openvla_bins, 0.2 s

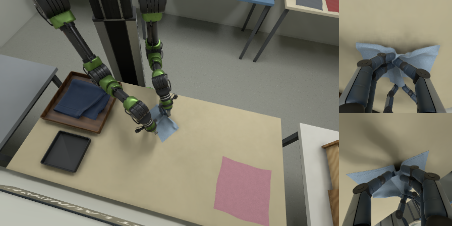R -104 77 1053, 2 13 99, -55 -83 12, 15, tips 0 -15 143, 12 18 145, -12 16 145. L -31 2 1091, -10 51 86, 58 73 -36, 0, tips 0 4 143, 12 -8 144, -12 -7 146. Base. Camera 1016, 3 -47 -88

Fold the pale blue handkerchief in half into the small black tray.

131 127 131 143 121 134 58 128 122 130 128 132 130 128 133 129 128 128 128 128 128 128 0 128 128 128 128 128 128 128 128 128 128 128 128
